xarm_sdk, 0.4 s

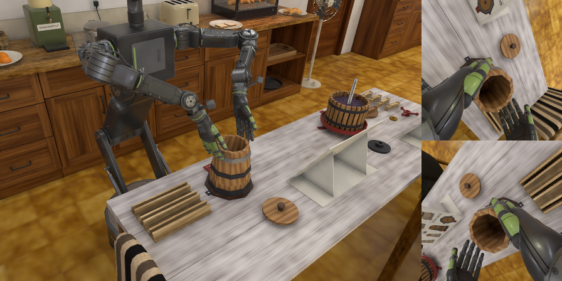R 531 41 1000, 13 91 -40, 40 -42 -82, 25, tips 56 104 74, 27 143 96, 4 144 111, -17 135 107, -40 123 85. L 524 105 1001, 29 -89 -34, -37 -43 82, 27, tips 55 -104 75, 27 -144 97, 5 -148 108, -17 -132 110, -40 -123 85. Base. Camera 1242 -771 1679, -58 60 -55, 70 72 4
right.set_servo_cartesian([531.4, 40.6, 999.9, -116.0, -24.6, 3.2])
right.set_gripper_position(221)
right.move_thumb(56.1, 103.7, 74.5)
right.move_index(27.1, 143.4, 96.4)
right.move_middle(4.3, 144.0, 111.3)
right.move_ring(-17.4, 135.1, 106.9)
right.move_little(-39.8, 122.8, 85.4)
left.set_servo_cartesian([524.2, 105.0, 1001.3, 112.4, -27.0, 7.6])
left.set_gripper_position(239)
left.move_thumb(55.2, -103.7, 74.5)
left.move_index(27.0, -143.5, 96.8)
left.move_middle(4.7, -148.0, 107.7)
left.move_ring(-17.1, -132.0, 110.0)
left.move_little(-39.7, -122.8, 85.1)
base.move(0.0, 0.0, 0.0)

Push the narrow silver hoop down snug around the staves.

right.set_servo_cartesian([529.0, 38.3, 1003.1, -113.8, -24.7, 2.6])
right.set_gripper_position(198)
right.move_thumb(56.2, 103.5, 74.3)
right.move_index(26.9, 143.6, 97.1)
right.move_middle(3.4, 139.2, 115.3)
right.move_ring(-17.4, 133.5, 108.7)
right.move_little(-40.2, 122.7, 85.7)
left.set_servo_cartesian([522.5, 109.5, 1004.5, 111.2, -27.0, 8.0])
left.set_gripper_position(262)
left.move_index(27.1, -143.0, 97.3)
left.move_middle(4.7, -153.0, 101.7)
left.move_ring(-17.0, -140.4, 102.4)
left.move_little(-39.8, -122.8, 85.2)
base.move(0.0, 0.1, 0.0)
